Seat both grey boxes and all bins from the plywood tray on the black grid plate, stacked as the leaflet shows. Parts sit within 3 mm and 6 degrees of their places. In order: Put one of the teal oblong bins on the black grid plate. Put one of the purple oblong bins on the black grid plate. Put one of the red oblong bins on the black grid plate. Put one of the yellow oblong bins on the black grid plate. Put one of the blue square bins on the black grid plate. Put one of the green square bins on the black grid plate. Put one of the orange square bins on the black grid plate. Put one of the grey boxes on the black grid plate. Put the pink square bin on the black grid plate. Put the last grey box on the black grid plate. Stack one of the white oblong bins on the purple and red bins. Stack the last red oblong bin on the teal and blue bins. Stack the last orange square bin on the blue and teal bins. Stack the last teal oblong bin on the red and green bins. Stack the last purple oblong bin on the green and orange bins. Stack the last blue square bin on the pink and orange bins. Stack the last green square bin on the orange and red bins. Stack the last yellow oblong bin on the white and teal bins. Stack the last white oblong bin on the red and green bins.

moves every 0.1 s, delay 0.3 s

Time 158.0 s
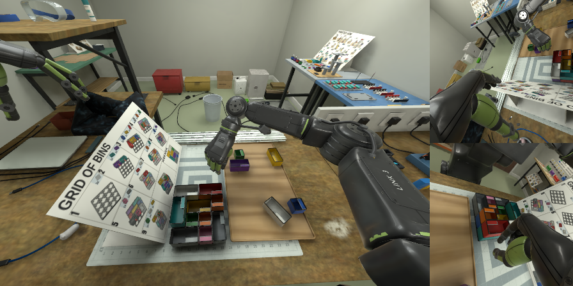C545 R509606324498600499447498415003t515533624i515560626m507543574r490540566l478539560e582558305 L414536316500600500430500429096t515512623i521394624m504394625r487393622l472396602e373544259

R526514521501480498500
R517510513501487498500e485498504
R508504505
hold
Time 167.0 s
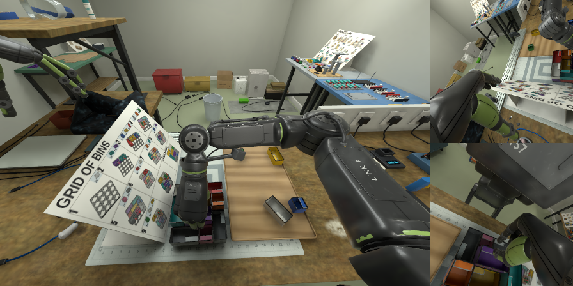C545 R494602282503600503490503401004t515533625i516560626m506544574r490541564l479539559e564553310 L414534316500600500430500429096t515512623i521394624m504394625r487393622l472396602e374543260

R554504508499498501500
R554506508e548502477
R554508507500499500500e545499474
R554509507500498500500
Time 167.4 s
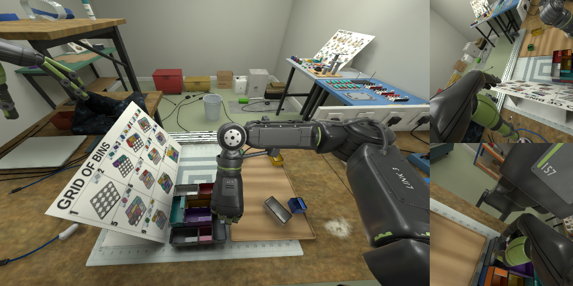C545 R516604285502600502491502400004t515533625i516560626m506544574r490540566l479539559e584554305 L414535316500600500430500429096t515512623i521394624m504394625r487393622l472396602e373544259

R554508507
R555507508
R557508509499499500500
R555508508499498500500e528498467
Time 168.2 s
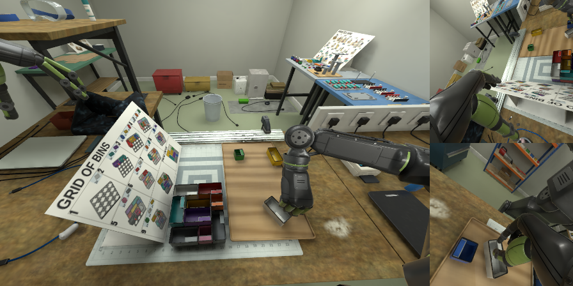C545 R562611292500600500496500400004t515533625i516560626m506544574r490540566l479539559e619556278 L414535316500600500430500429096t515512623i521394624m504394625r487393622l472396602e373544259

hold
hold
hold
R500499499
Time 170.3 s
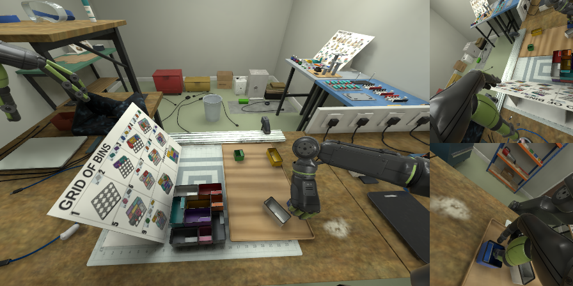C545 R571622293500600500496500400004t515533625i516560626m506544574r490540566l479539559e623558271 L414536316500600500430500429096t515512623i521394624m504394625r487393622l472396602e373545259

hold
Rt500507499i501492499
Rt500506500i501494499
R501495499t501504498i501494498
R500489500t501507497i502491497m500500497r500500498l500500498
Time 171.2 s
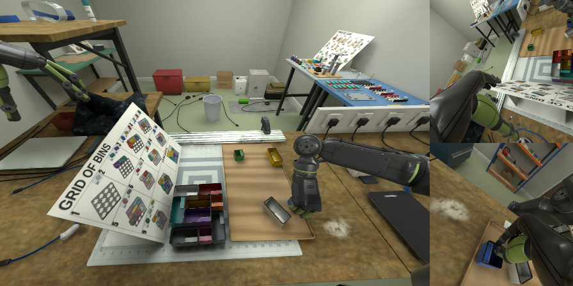C545 R571619293500600500495500400000t515539624i517552626m506544572r490540565l479539558e623558271 L414536316500600500430500429096t515512623i521394624m504394625r487393622l472396602e372545259

R458467491499523499500e493488512 Le500500500
R452471489499527499500m500500497r500500497l500500498e492489514
R448476489499530500500e490490513
R445480489499531501500e490493514
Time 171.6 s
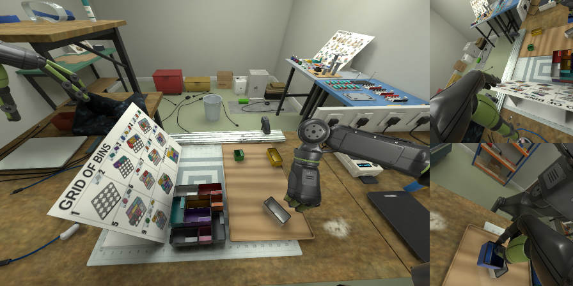C545 R561604291500600500476500403000t515540624i517552626m506544569r491540561l479540555e623554272 L414536316500600500430500429096t515512623i521394624m504394625r487393622l472396602e372545259

R445483489499531501500i500492497m500501498r499501499l500501499e489493515
R446485488499531501500e487491516
R446487487499531502500e486487516
R446490487499531502500r500502499l500501499e480484519
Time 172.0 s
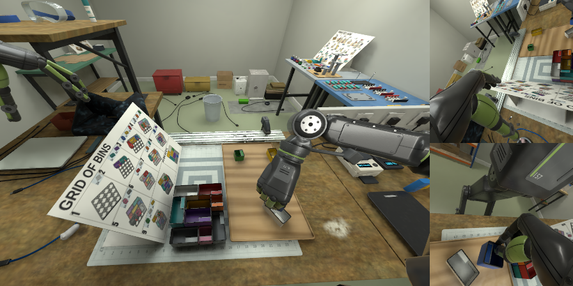C545 R538594286501600498437500422000t515540624i517552626m506544566r491540559l479540553e619550278 L414536316500600500430500429096t515512623i521394624m504394625r487393622l472396602e373545259

R447493488499531501500e474480522
R446494489500532501500e466471524
R449498489500530502500e460463522
R455505489500525502500e456466520
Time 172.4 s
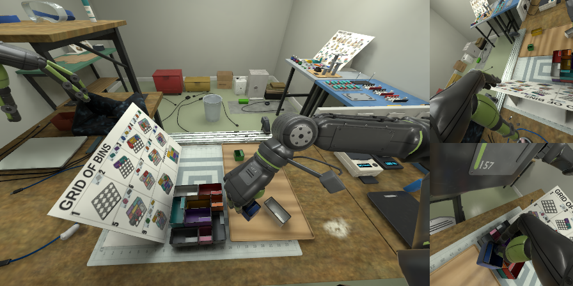C545 R515590282500600496409499458000t515540624i517552626m506545565r490541558l478541552e611544286 L414536316500600500430500429096t515512623i521394624m504394625r487393622l472396602e373545259

R466513490500520502500
R478521494500514502500
R490530497501508502500
R498539498
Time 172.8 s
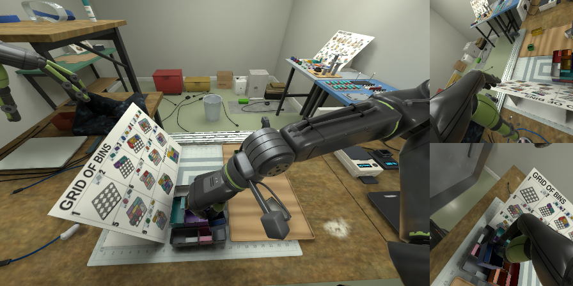C545 R494591278499600496400498497000t515540624i517552626m506545565r490542557l478541552e595530297 L414536316500600500430500429096t515512623i521394624m504394625r487393622l472396602e373545259

R501539498
R501529498
R501517499
hold
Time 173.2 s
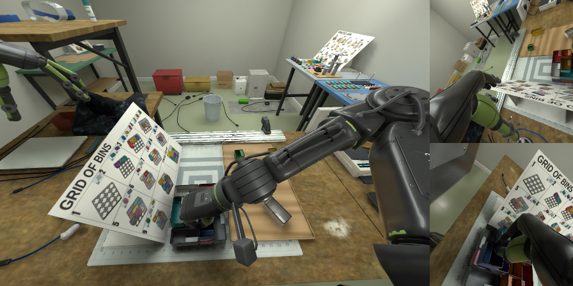C545 R490605276497600496400497507000t515540624i517552626m506545565r490542557l478541552e585536303 L414536316500600500430500429096t515512623i521394624m504394625r487393622l472396602e373545259

R501501499
hold
hold
hold
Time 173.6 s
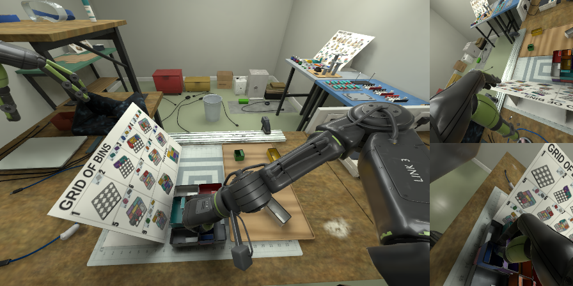C545 R490611276496600497400497507000t515540624i517552626m506545565r490542557l478541552e585545304 L414536316500600500430500429096t515512623i521394624m504394625r487393622l472396602e373545259

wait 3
R499500502500501500500
R497501504
R498501504500501500500
hold
R501501500500501501500
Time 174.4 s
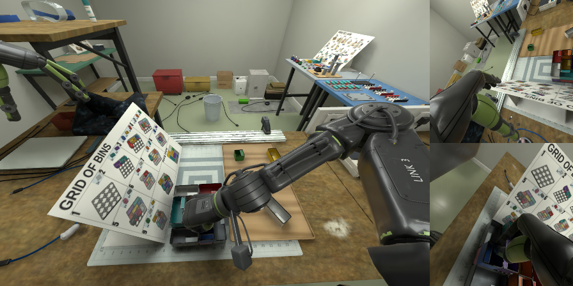C545 R490611277496600497400497508000t515540624i517552626m506545565r490542557l478541552e584545305 L414536316500600500430500429096t515512623i521394624m504394625r487393622l472396602e373545259

R501502499
R501503498500500500500
R501503498
R500502499
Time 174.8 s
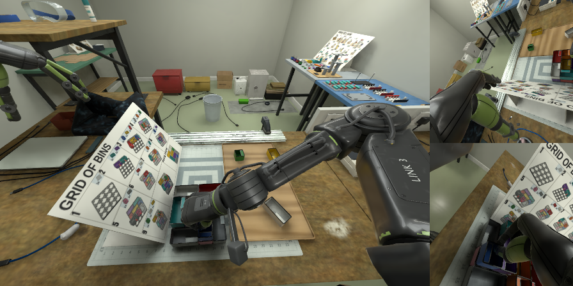C545 R489612278496600497400496509000t515540624i517552626m506545565r490542557l478541552e584546305 L414536316500600500430500429096t515512623i521394624m504394625r487393622l472396602e373545259

hold
hold
hold
Rt501504499i501496499
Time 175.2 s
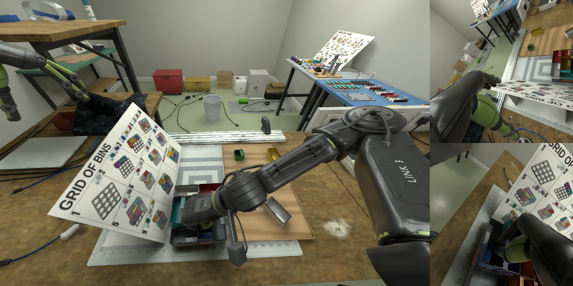C545 R489614278496600496400496509000t515540624i517552626m506545565r490542557l478541552e584547305 L414536316500600500430500429096t515512623i521394624m504394625r487393622l472396602e373545259

R502498499t500501500i500499500
Rt500498500i500502500
R501498499t500496500i499504500
R502497499t500493499i499509499m500499502r500500502l500499502
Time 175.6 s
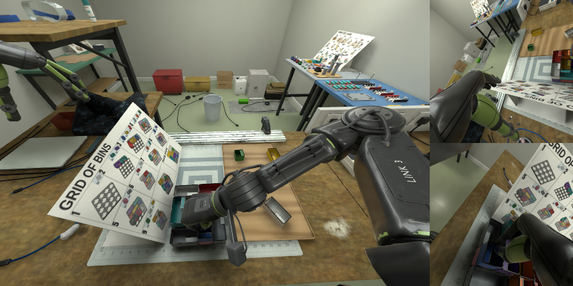C545 R489614278496600497400496509000t515539625i516553626m506545565r490542557l478541552e584547305 L414536316500600500430500429096t515512623i521394624m504394625r487393622l472396602e373545259

R503496499i499512499m500499505l501498503e501493499
R502493498t500497500i499507499m500499507r500498506l500499502
R501490498t501500500i499502500m500498504l501498503
R501487498i500499500m500499504r500499505l501498503
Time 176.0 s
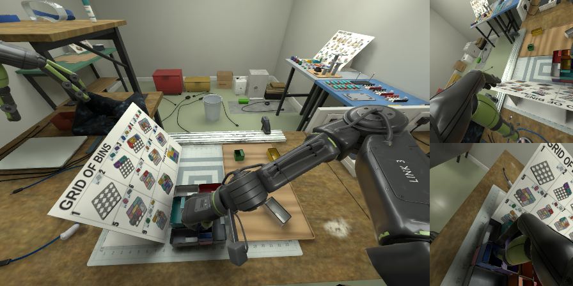C545 R489613278496600497400496509001t515534624i516556626m506544566r490542558l478541553e584546305 L414536316500600500430500429096t515512623i521394624m504394625r487393622l472396602e373545259

R501486500t500501500i500498500m500500502r500500502
R503486505r500500502l500500502
R506487511m500501502
R511490521500499500500
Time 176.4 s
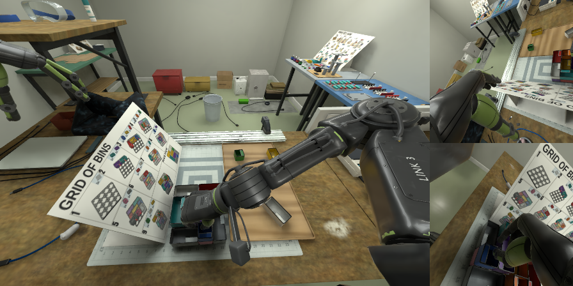C545 R489608278496600497400496509004t515533624i516561625m506542572r490540564l479538557e584542304 L414536316500600500430500429096t515512623i521394624m504394625r487393622l472396602e373545259

R516493531r500500501l500501501
R519496540501499499500
R521498546501498499500l500500501
R523500548l500500501
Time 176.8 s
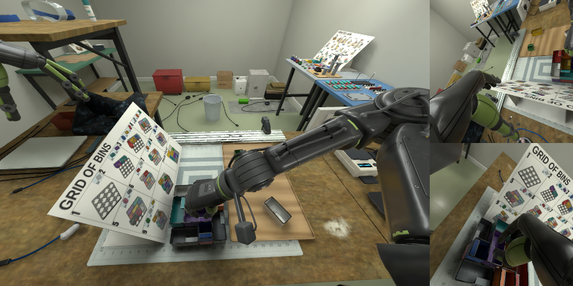C545 R492604285496600497400496508004t515533624i516560625m506543574r490540566l479538558e589536301 L414536316500600500430500429096t515512623i521394624m504394625r487393622l472396602e373545259

R524502547501498499500e515512493
R523503546501498499500e510512496
R522504546501498499500
R521507547
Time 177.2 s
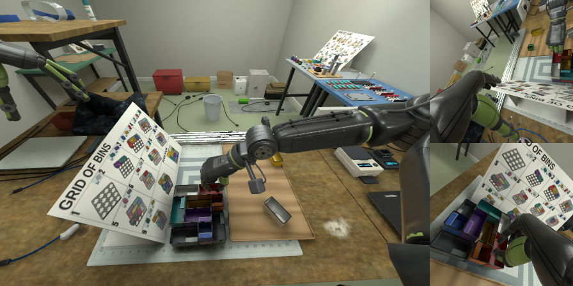C545 R502604305497600497400497506004t515533624i516560625m506544574r490540566l479539559e598536296 L414536316500600500430500429096t515512623i521394624m504394625r487393622l472396602e373545259

R522509547501498499500
R523510547
R523511548502498499500e491514507
R523511547e489513508
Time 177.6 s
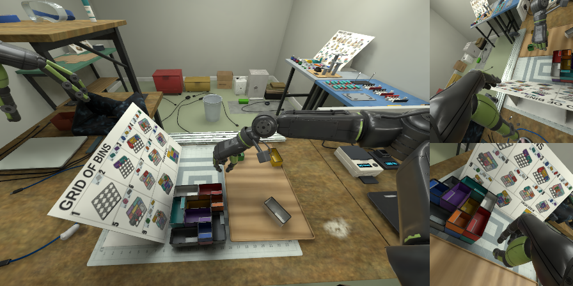C545 R511607326499600498400499504004t515533624i516560625m506544574r490540566l478539560e602543295 L414536316500600500430500429096t515512623i521394624m504394625r487393622l472396602e373545259

R523510545501498499500e485513510
R519509537e485510509
R513508526501499500500
R507503513
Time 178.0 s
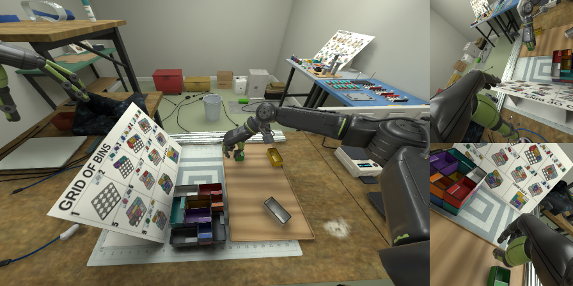C545 R521612346500600499400500501004t515533624i516560625m506544574r490540566l478539560e599550297 L414536316500600500430500429096t515512623i521394624m504394625r487393622l472396602e373545258

hold
R501499499
hold
R501500500
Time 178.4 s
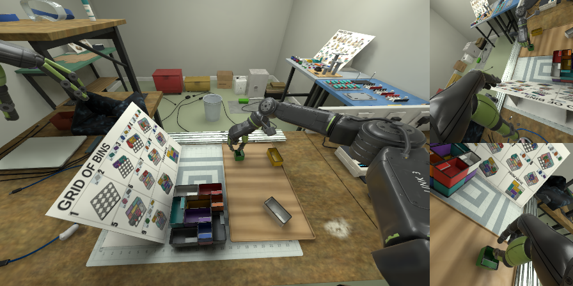C545 R525614356500600499400500500004t515533624i516560625m506544574r490540566l478539560e594553300 L414536316500600500430500429096t515512623i521394624m504394625r487393622l472396602e373544258

R501505502
R502510503501500500500
R502512501
R502512499
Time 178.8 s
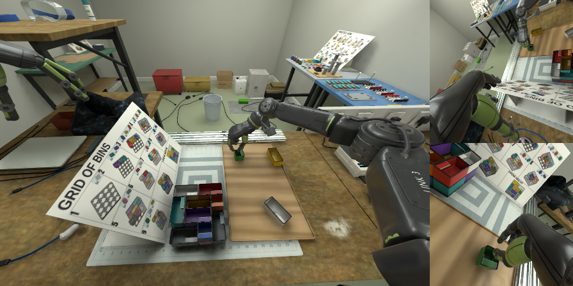C545 R526614356500600500400500500004t515533624i516560625m506544574r490540566l478539560e594553300 L414536316500600500430500429096t515512623i521394624m504394625r487393622l472396602e373544259

R501510498
R501508498
R501504499
hold
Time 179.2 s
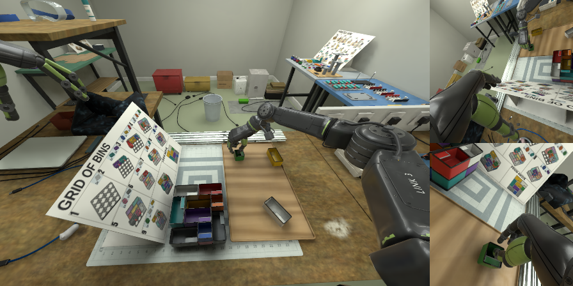C545 R526620357500600500400500500004t515533624i516560625m506544574r490540566l478539560e593556300 L414536316500600500430500429096t515512623i521394624m504394625r487393622l472396602e373544259

R501499499
hold
Rt500505500i500495500
hold
Rt500505500i501495500
Rt500505500i501494500
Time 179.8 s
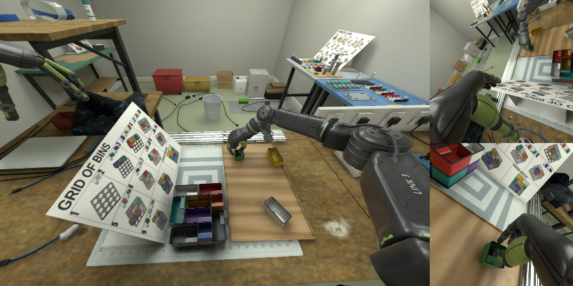C545 R526621357500600500400500500004t515533624i516560625m506544574r490540566l478539560e593557300 L414536316500600500430500429096t515512623i521394624m504394625r487393622l472396602e373544259

R501498499t500504500
R501492499t500505500
R501485498500501500500t501504498i501495498m500500499r500500499
R498480491500506500500t501507497i501492497m500500497r500500497l501500497
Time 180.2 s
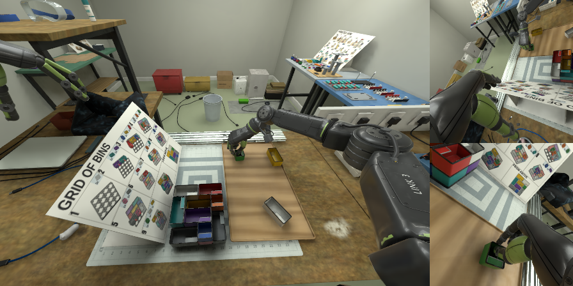C545 R526622357500600500400500500000t515539624i516555626m506544574r490540566l478539560e593557300 L414536316500600500430500429096t515512623i521394624m504394625r487393622l472396602e373544259

R495478483500513500500e517479492
R491475474500522500500t501509497i501491497m500500497r500500497e522469486
R488473467500528501500m500500497r500500497l500500497e520458484
R488477466500527501500m500500497r500500497e513456485
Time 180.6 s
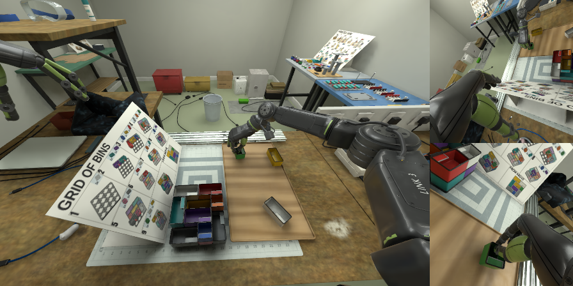C545 R525616356500600500400500504000t515540624i517553626m506544573r490540565l479539559e595554299 L414536316500600500430500429096t515512623i521394624m504394625r487393622l472396602e373544258

R490480470500524501500e503459489
R491484472499522501500t501508498m500500497r500500497l500501498e499465491
R491484473499522501500e499477493
R491484473499523501500e502493496
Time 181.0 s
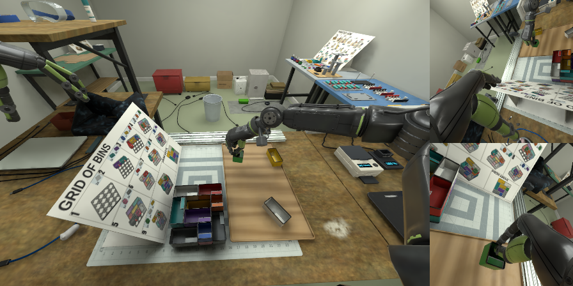C545 R521607344500600501408500539000t515540624i516552626m506544569r490540561l479539555e602538293 L414536316500600500430500429096t515512623i521394624m504394625r487393622l472396602e373545258

R491484472500524501500m500501498r499501499l500501499e502505500
R489485469500528500500e493503507
R487487465500531500500e479493513
R486492463501532501500m500500499r500502499e466487518
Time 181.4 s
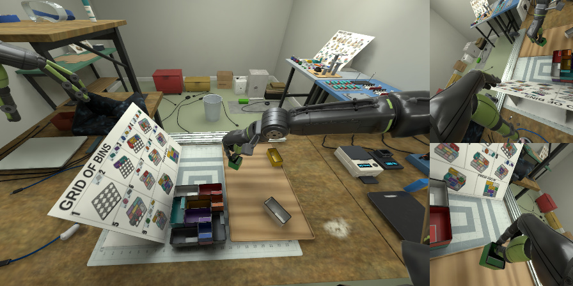C545 R516600332499600501425499566000t515540625i516552626m506544567r490540559l479540553e603528290 L414536316500600500430500429096t515512623i521394624m504394625r487393622l472396602e373545259

R486499463501532500500e453489523
R485507463501532500500e439492526
R486513465501530500500e433498524
R489515472500524500500
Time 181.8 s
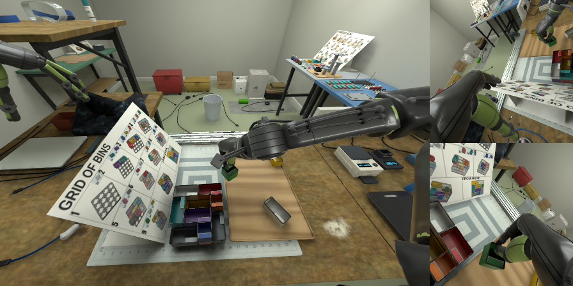C545 R511595318499600502460498592000t515540625i516552626m506545565r490541558l478541553e596527294 L414536316500600500430500429096t515512623i521394624m504394625r487393622l472396602e373545259

R493513481500516499500
R498507490500508499500
hold
hold
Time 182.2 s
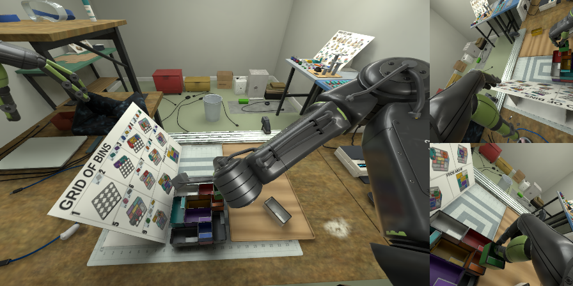C545 R505599304499600504501496600000t515540625i516552626m506545564r490542557l478541552e572526304 L414536316500600500430500429096t515512623i521394624m504394625r487393622l472396602e373545259

R501500499
R500501500
R500504500
R500506500
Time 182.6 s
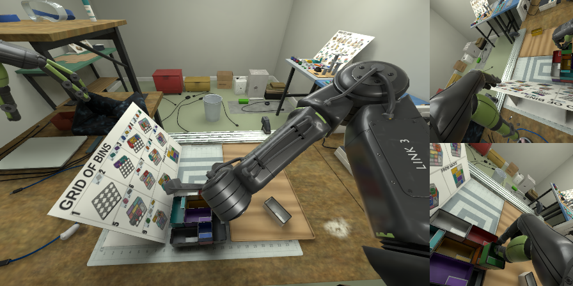C545 R504601302500600504508496600000t515540625i516552626m506545564r490542557l478541552e566527306 L414536316500600500430500429096t515512623i521394624m504394625r487393622l472396602e373545259

R500505499
R501503499
R502503499
R502503499
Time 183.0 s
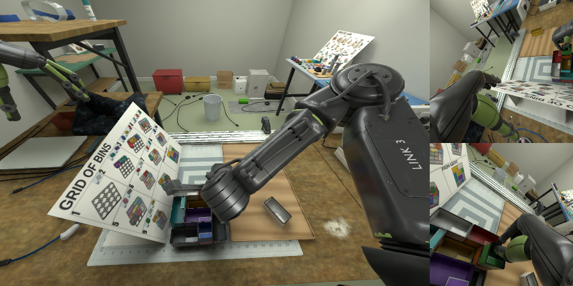C545 R504603303500600504508496600000t515540625i516552626m506545564r490542557l478541552e565528306 L414536316500600500430500429096t515512623i521394624m504394625r487393622l472396602e373545259

hold
hold
Rt501505499i501495499
R501500499t500501500i500499500
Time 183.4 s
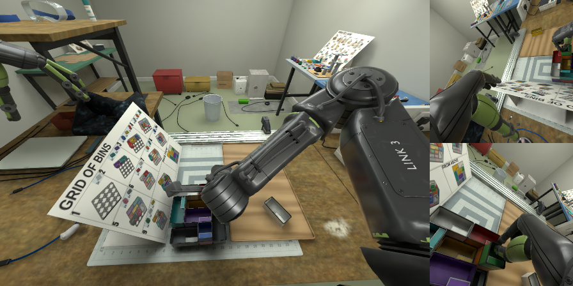C545 R504605303500600504508496600000t515540625i516552626m506545564r490542557l478541552e565529307 L414536316500600500430500429096t515512623i521394624m504394625r487393622l472396602e373545259

Rt500498500i500502500
Rt500496500i499503500
R501499498t500493499i499507499m500500502r500499501l500500501
R501497497t501493499i499510499m500499505r500500503l500500503
R502492497t500496500m500500506r500500504l500499503
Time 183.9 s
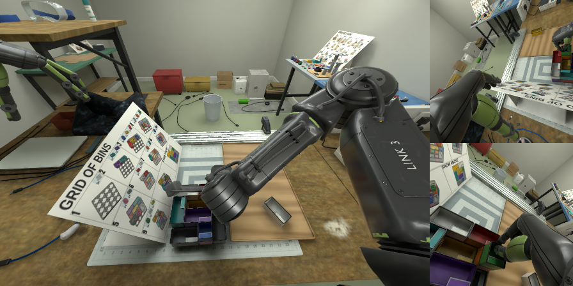C545 R504605303500600504508496600000t515539625i516553626m506545564r490542557l478541552e565529307 L414536316500600500430500429096t515512623i521394624m504394625r487393622l472396602e373545259

R502488498t500499500i499504500m500501504r500499503l500500503
R502484499t500501500i500500501m500500502r500499502l500500502
R502482500m500500502r500500502
R508482504500496500500t500501500r500500502l500500502
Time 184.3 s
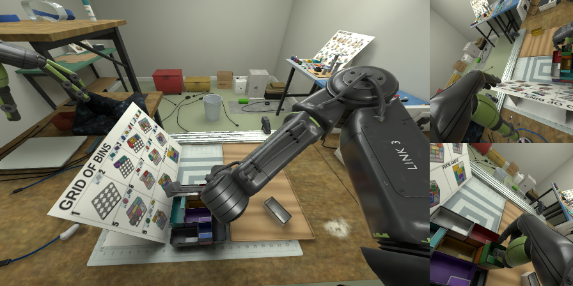C545 R504604302500600504508496600005t515532624i516560625m506544569r490542560l478541555e565528306 L414536316500600500430500429096t515512623i521394624m504394625r487393622l472396602e373545259

R516484509501491500500m500500502r500500502e535489489
R524489515501485501500m500500502r500500502e551495483
R531494520501480500500r500500502
R538500528502476500500m500499501l501499501
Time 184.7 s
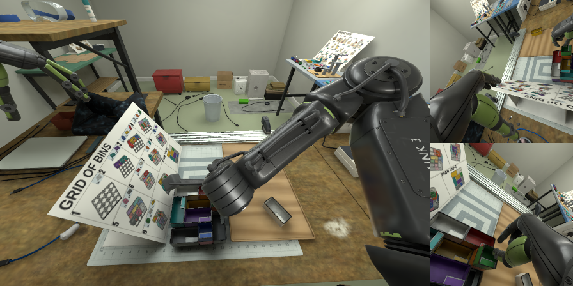C545 R505597303500600504506496600004t515533624i516561626m506544572r490541563l478541557e570525304 L414536316500600500430500429096t515512623i521394624m504394625r487393622l472396602e373545259

R543505533502473501500r500499501
R544509532502472501500r500499501
R543510529502472501500e551516450
R538510526502475501500e533508460
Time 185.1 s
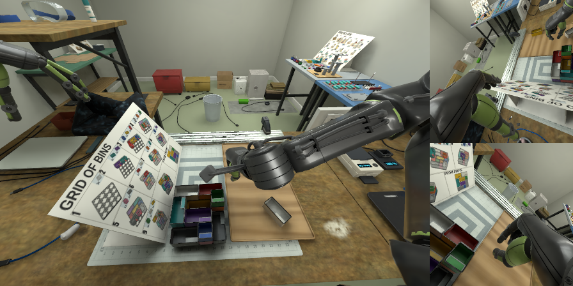C545 R517594312499600506478494597004t515533624i516560626m506544574r490541565l478540558e597526294 L414536316500600500430500429096t515512623i521394624m504394625r487393622l472396602e373545259

R531508524502480501500
R526507522501482501500
R525506522501482501500
R527507521502482501500e507517494
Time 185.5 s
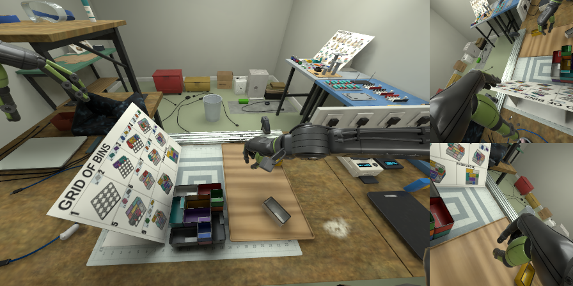C545 R534599325495600506442492581003t515533624i516560626m507543574r490540566l479540559e620534273 L414536316500600500430500429096t515512623i521394624m504394625r487393622l472396602e372545259

R528509519502482501500e506528498
R528511517501482501500e505529499
R530511519501480501500e500528505
R536512525501476501500e492529515 Le500501501
